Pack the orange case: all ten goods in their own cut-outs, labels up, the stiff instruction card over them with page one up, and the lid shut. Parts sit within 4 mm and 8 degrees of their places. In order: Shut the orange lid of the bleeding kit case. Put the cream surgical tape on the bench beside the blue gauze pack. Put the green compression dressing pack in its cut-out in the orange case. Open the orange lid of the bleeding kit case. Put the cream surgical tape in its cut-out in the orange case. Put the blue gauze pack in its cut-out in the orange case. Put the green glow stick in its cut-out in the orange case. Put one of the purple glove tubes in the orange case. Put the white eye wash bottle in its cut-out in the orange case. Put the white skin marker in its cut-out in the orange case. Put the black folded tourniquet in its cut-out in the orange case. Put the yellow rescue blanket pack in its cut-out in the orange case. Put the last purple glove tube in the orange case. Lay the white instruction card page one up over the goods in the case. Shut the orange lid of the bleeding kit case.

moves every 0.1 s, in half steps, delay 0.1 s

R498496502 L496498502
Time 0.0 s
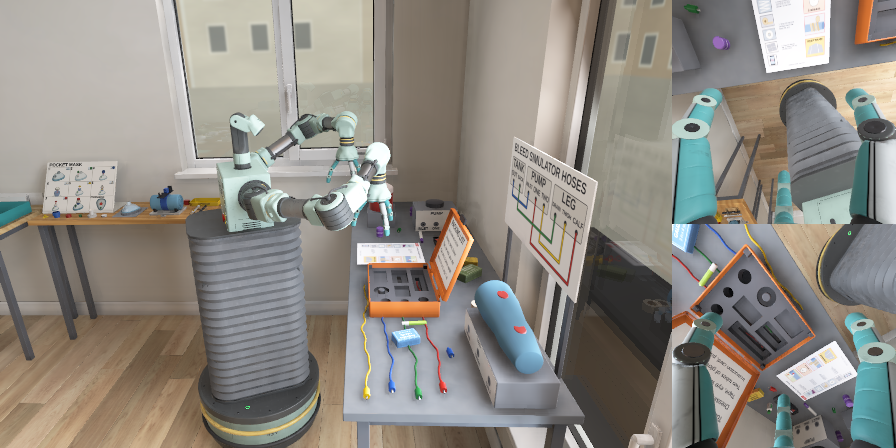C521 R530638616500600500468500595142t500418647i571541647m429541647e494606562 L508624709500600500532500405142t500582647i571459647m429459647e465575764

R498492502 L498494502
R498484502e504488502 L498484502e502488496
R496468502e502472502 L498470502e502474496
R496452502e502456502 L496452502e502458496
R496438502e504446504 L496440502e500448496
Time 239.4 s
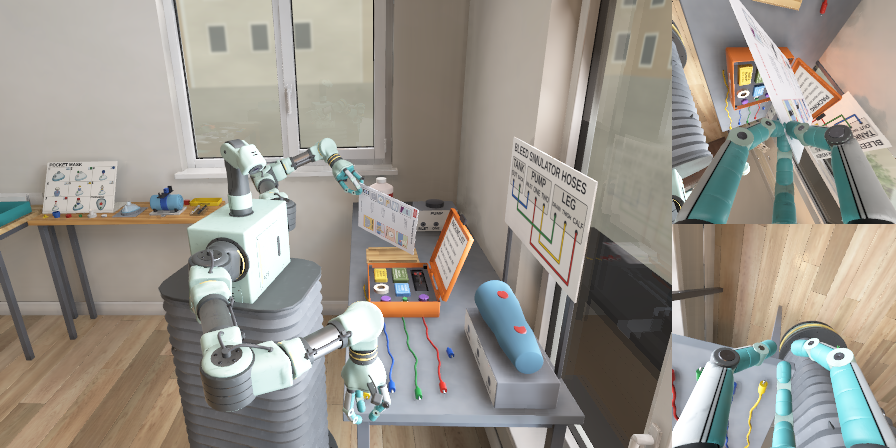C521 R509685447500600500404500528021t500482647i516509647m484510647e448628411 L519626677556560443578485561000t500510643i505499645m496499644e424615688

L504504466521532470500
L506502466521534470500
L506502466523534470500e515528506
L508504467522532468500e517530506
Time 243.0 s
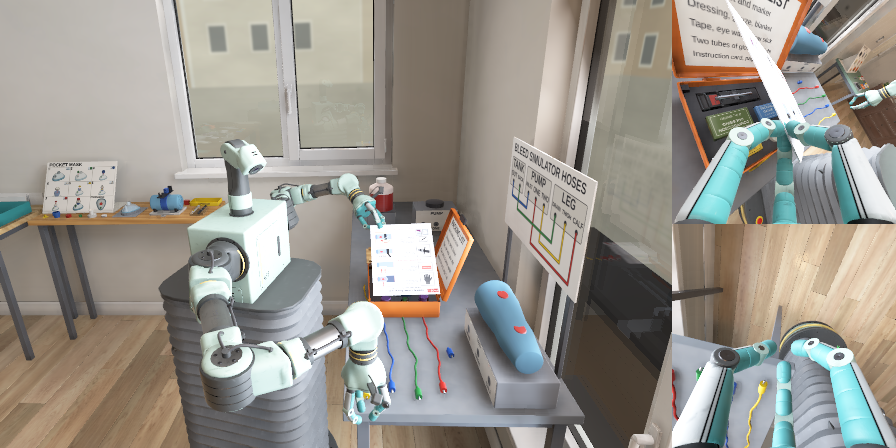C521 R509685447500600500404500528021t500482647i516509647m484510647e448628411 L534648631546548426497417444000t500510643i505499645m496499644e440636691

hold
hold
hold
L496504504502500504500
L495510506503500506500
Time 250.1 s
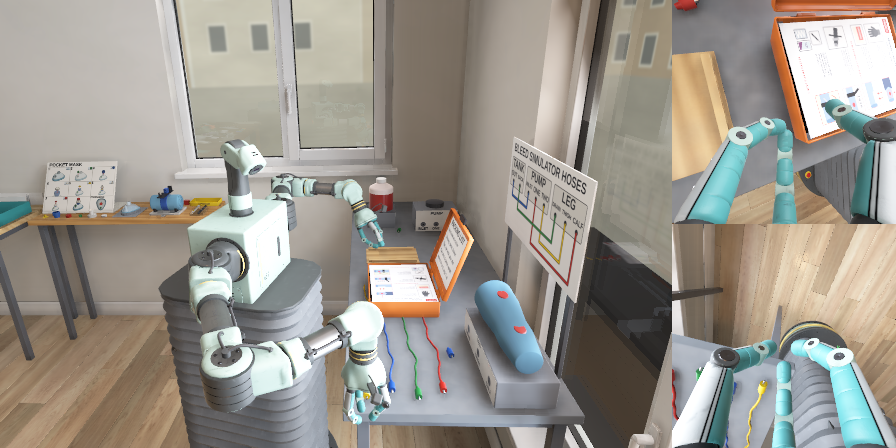C521 R509685447500600500404500528021t500482647i516509647m484510647e448628411 L535676658542584464517454413033t500560647i507498646m494498645e441624692

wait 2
L500494496505500507500
L505490494513502513500
L509486489522504523500e568478502
L511484487529504529500e585476499
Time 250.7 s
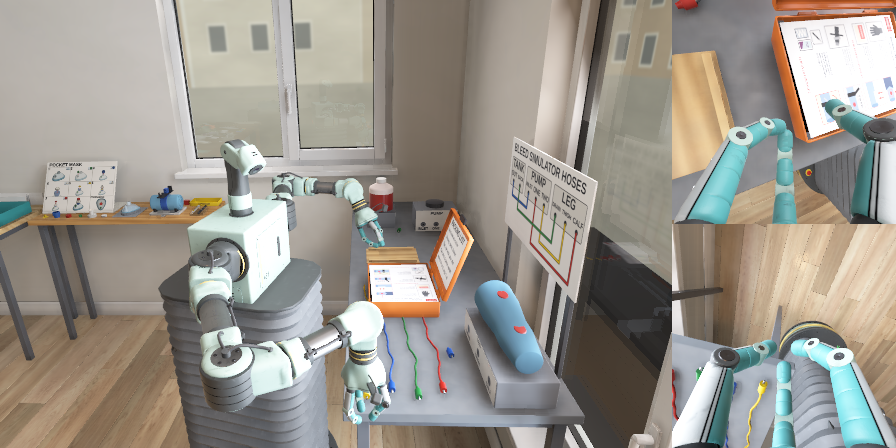C521 R509685447500600500404500528021t500482647i516509647m484510647e448628411 L535675658538587468519459411033t500560647i507498646m494498645e446622692

L513484487532506534500
L513482487534506536500
L513484487534506536500
L512484485532504536500
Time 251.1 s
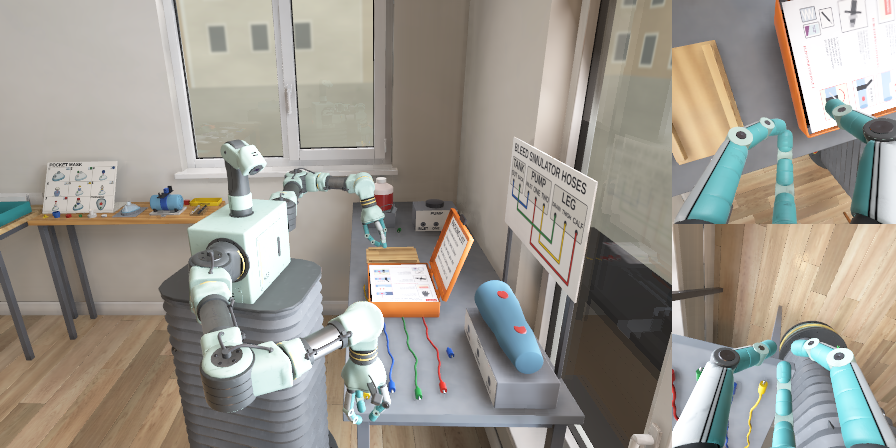C521 R509685447500600500404500528021t500482647i516509647m484510647e448628411 L537673656516598485521482404033t500560647i507498646m494498645e462619691

L512486485529502531500
L508488487521502525500
L505490492514502516500
hold
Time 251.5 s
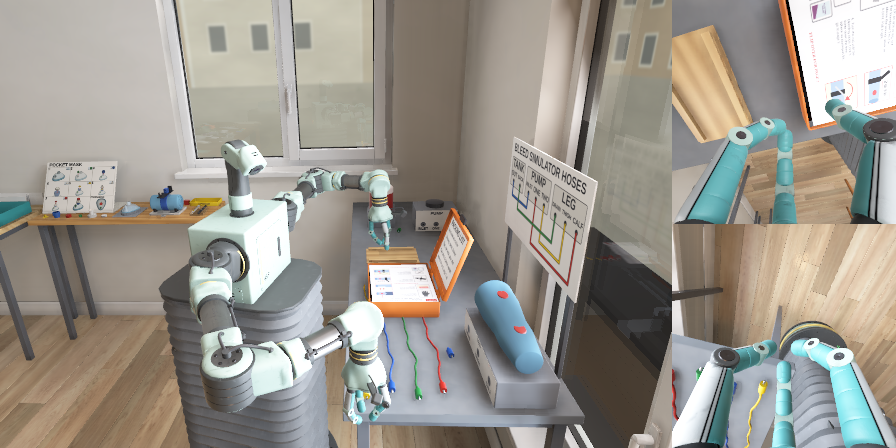C521 R509685447500600500404500528021t500482647i516509647m484510647e448628411 L539671655502600498522498402033t500560647i507498646m494498645e476620688

hold
hold
hold
hold
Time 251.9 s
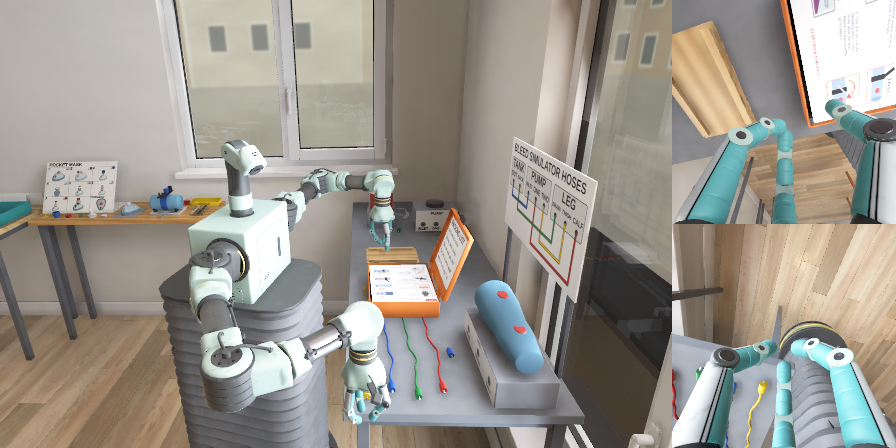C521 R509685447500600500404500528021t500482647i516509647m484510647e448628411 L539671655500600500521500402033t500560647i507498646m494498645e477620688

R498496500 L498494498
R498486500e504488500 L498486498e502490498
R498472500e504474500 L496472500e502476498
R498456500e504460500 L496456500e502464498
R498448500e504456500 L496446500e504460498
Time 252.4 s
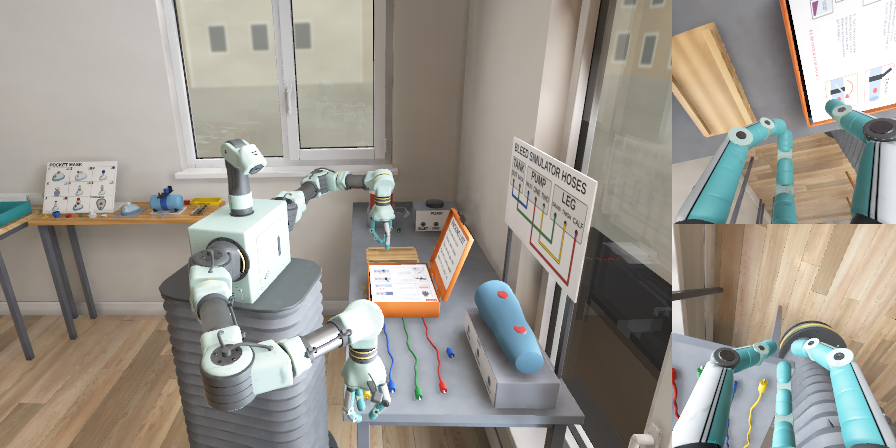C521 R509683447500600500404500528021t500482647i516509647m484510647e448625411 L539668654500600500521500402033t500560647i507498646m494498645e477617688

R496450500e502458500 L498448500e506462499
R498454500e502460500 L498454500e506464499
R498460500e502464500 L498460500e504464498
R498460500e504462502 L498460498e504464498
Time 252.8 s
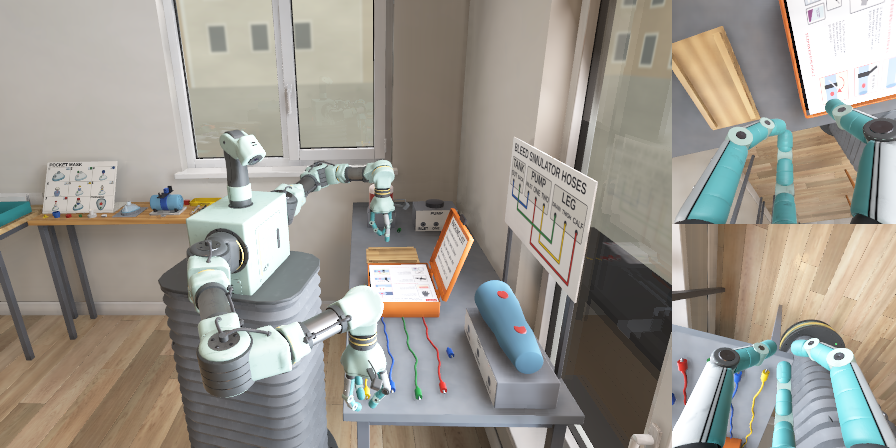C521 R509675447500600500404500528021t500482647i516509647m484510647e448618410 L539660655500600500521500402033t500560647i507498646m494498645e477610688

R498460500e502462502 L498460498e504462498
R498458500e502460500 L498458500e504460498
R498456500e502458500 L498454500e504458498
R498458500e502458500 L498456500e504458498
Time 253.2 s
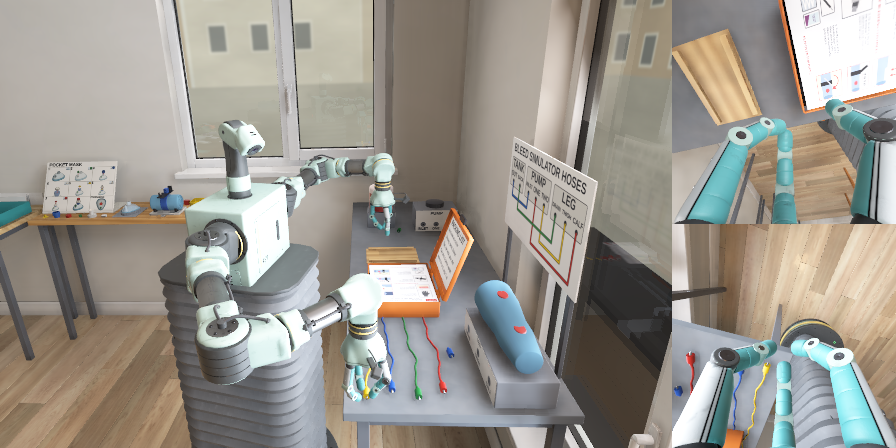C521 R509667447500600500404500528021t500482647i516509647m484510647e448611411 L539653654500600500521500402033t500560647i507498646m494498645e477604688

R498456500e502458500 L496456500e504458498
R498454498e502458500 L496454500e504460498
R498456498e502460500 L496456500e504460500
R496458500e502460500 L498456500e504460498
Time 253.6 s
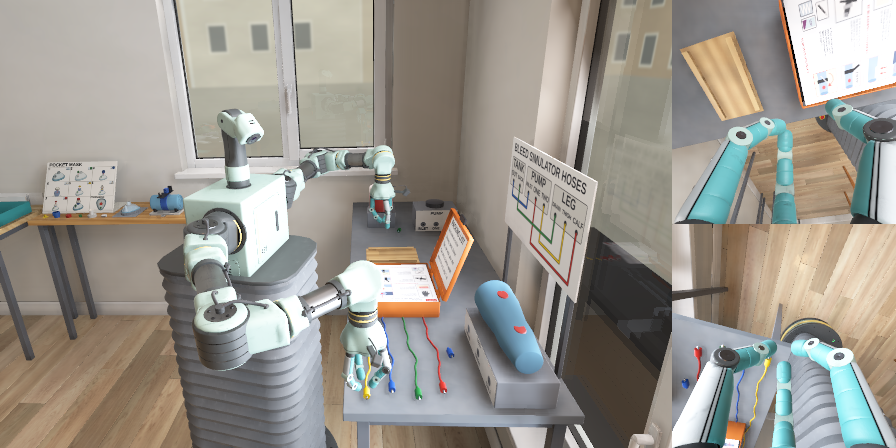C521 R509661447500600500404500528021t500482647i516509647m484510647e448604411 L539647655500600500521500402033t500560647i507498646m494498645e477596688

R496460500e502460502 L498458500e504460498
R496458500e502460502 L498456498e504460498
R498454500e504458502 L498454498e504458498
R498450500e504454502 L498450498e504454498
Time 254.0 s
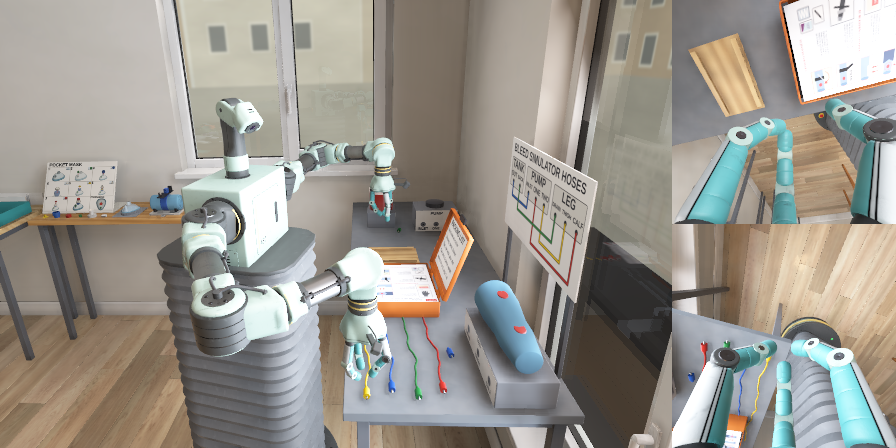C521 R509653447500600500404500528021t500482647i516509647m484510647e448597410 L539639654500600500521500402033t500560647i507498646m494498645e477590688

R498452500e504452502 L498452500e504452498
R498460500e502456502 L496460500e502450500
R498476500 L496474500
hold
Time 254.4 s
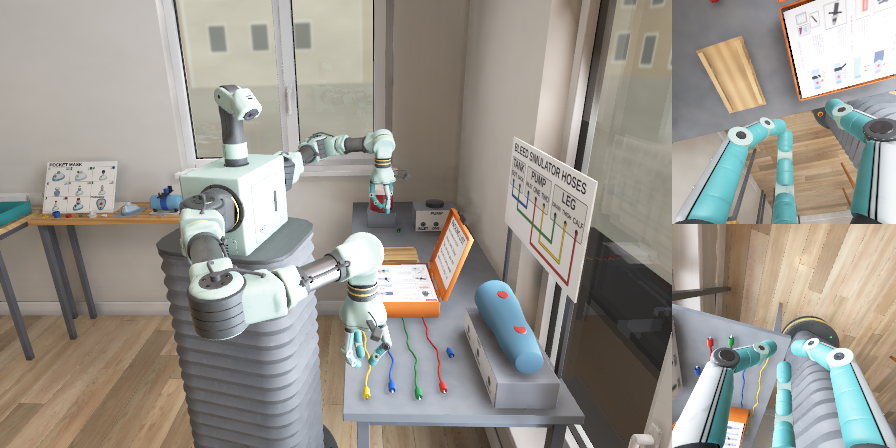C521 R509647447500600500404500528021t500482647i516509647m484510647e448590411 L539633654500600500521500402033t500560647i507498646m494498645e477581688

hold
hold
hold
hold
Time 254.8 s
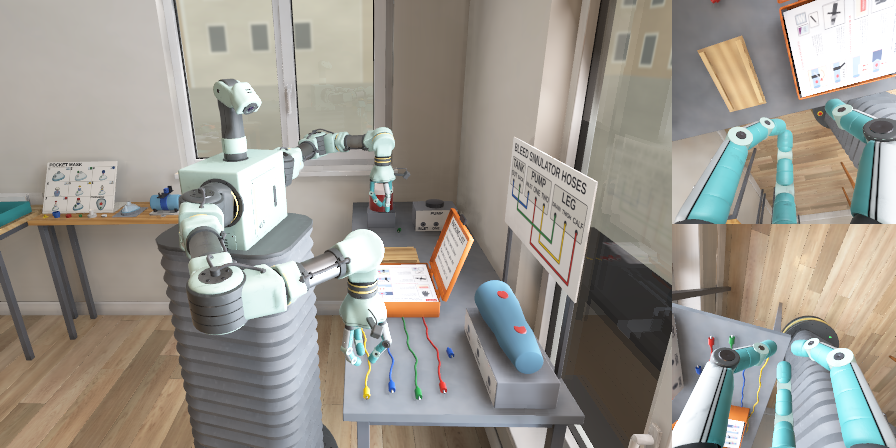C521 R509647447500600500404500528021t500482647i516509647m484510647e448590411 L539632654500600500521500402033t500560647i507498646m494498645e477581688

L513494495492496495500t500492501i503497500m497497500
L529492491485492490500t500483500i528482501m472482501
L551492490475488487500t500493500i535478501m465478502
L564492487468486484500t500507499i539476500m460476501
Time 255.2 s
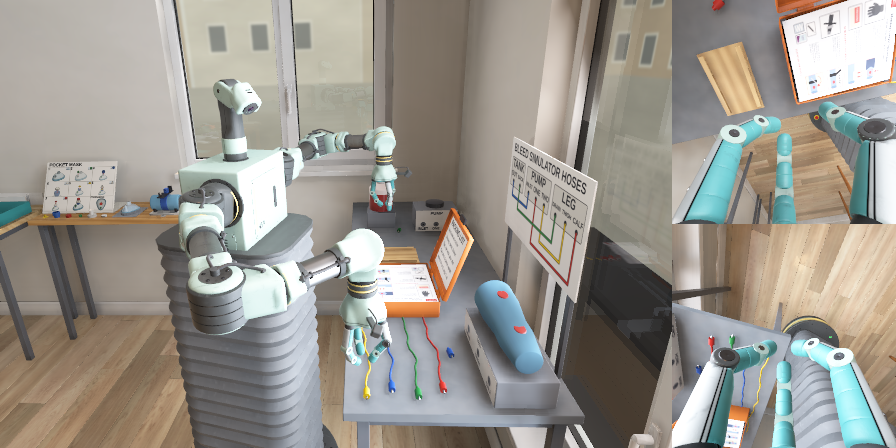C521 R509646447500600500404500528021t500482647i516509647m484510647e448590411 L545632653505600491525490404065t500548647i532482648m469482648e478581688

L574492488464484482500t500520500i533480499m466480500
L578490487462482480500t500526500i528483499m471483499
L578490489460482477500t500521501i524486499m476486499
L578490489460482477500t500513500
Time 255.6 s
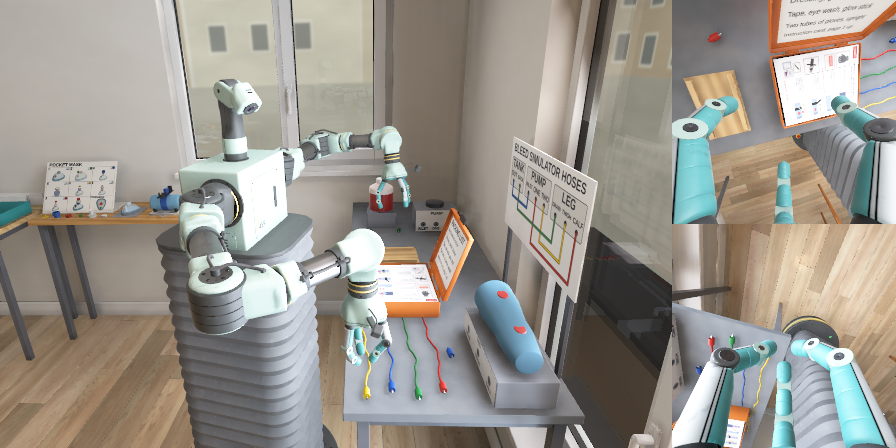C521 R509647447500600500404500528021t500482647i516509647m484510647e448590411 L557631651515595473531470410132t500575647i564463647m436463648e480582687

L578492487460482477500t500508499
L578492485460482477500t500505499
L578492485460482477500t500502499
L578490485460482479500
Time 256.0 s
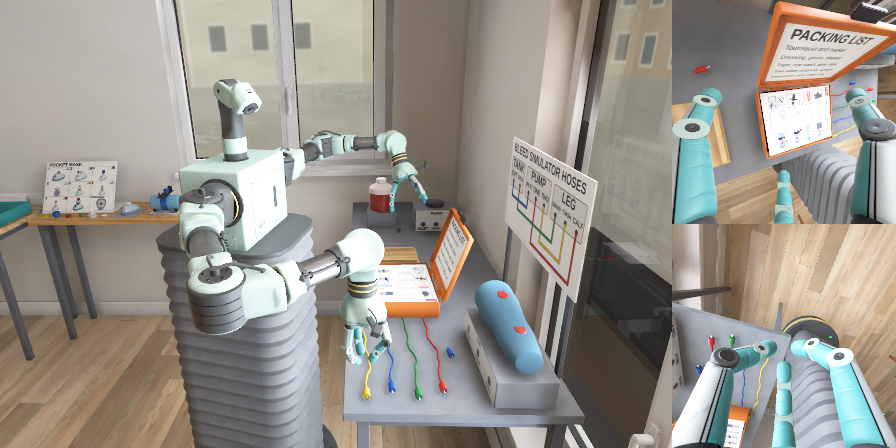C521 R509646447500600500404500528021t500482647i516509647m484510647e448590411 L571630648530584455535446423142t500583646i571459647m429459647e483583686

L578490483460482479500
L578490483460482479500
L580492485460482477500
L580494487460480477500
